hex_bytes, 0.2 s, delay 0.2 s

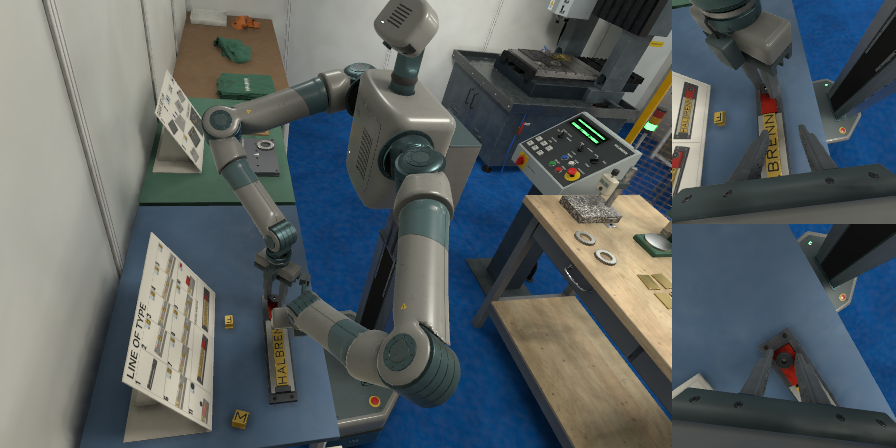R -39 1022 828, -1 100 0, 86 0 -51, 39. L 19 970 706, -10 87 49, 98 0 19, 54. Camera 1910, 9 64 76, 99 -14 0

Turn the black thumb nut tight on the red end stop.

7FB8077FE7FF802811E30800800800800800800935
